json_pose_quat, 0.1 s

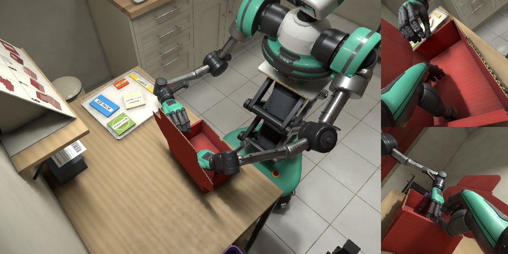R 546 -119 917, 24 73 -64, 22 61 77, 15, tips 15 38 122, 21 67 126, 4 67 126, -12 68 122, -28 70 110. L 579 25 843, 1 -1 -100, 1 100 -1, 83, tips 15 2 124, 21 -96 126, 4 -95 126, -12 -96 121, -28 -97 106. Base. Camera 965 362 1785, -41 -44 -80, -71 70 -3
{"right": {"position": [0.546, -0.119, 0.917], "rotation": [0.064, 0.151, 0.894, 0.418], "gripper": 0.015, "thumb": [0.015, 0.038, 0.122], "index": [0.021, 0.067, 0.126], "middle": [0.004, 0.067, 0.126], "ring": [-0.012, 0.068, 0.122], "little": [-0.028, 0.070, 0.110]}, "left": {"position": [0.579, 0.025, 0.843], "rotation": [0.003, 0.007, 1.000, -0.007], "gripper": 0.083, "thumb": [0.015, 0.002, 0.124], "index": [0.021, -0.096, 0.126], "middle": [0.004, -0.095, 0.126], "ring": [-0.012, -0.096, 0.121], "little": [-0.028, -0.097, 0.106]}, "base": [0.000, 0.000, 0.000]}

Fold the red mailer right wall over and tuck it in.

{"right": {"position": [0.547, -0.117, 0.906], "rotation": [0.060, 0.151, 0.895, 0.415], "gripper": 0.046, "thumb": [0.014, 0.006, 0.126]}, "left": {"position": [0.581, 0.025, 0.842], "rotation": [0.002, 0.007, 1.000, -0.007], "thumb": [0.015, 0.003, 0.124]}}
